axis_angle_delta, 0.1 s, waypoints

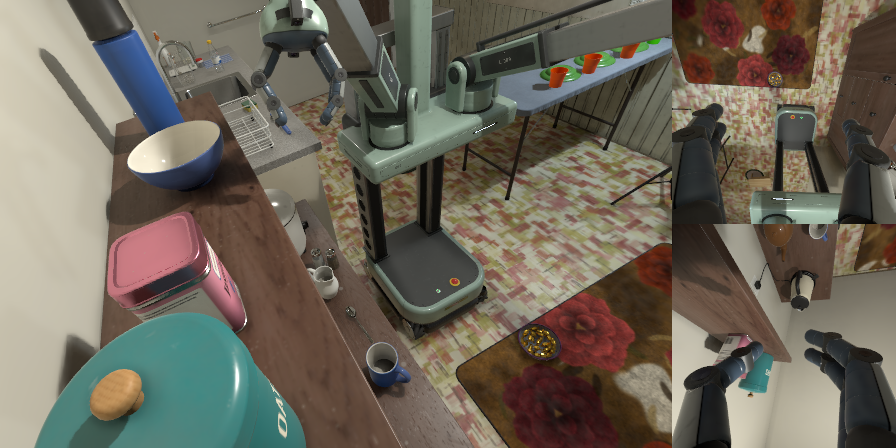R 509 -571 1509, 56 -30 -78, 21 95 -21, 46, tips 0 -32 145, 12 31 147, -12 31 147. L 682 170 1269, 0 0 -100, 0 -100 0, 126, tips 0 75 145, 12 -74 147, -12 -74 147. Camera 934 -685 1715, -69 20 -69, 43 89 -17

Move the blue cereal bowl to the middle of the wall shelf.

right position: -3.5 -2.7 1.0; rotation: 0.82 0.37 0.44 1.0; gripper: 4.5; thumb: 0.0 0.0 0.0; index: 0.0 0.0 0.0; middle: 0.0 0.0 0.0
left position: 0.0 0.0 -0.1
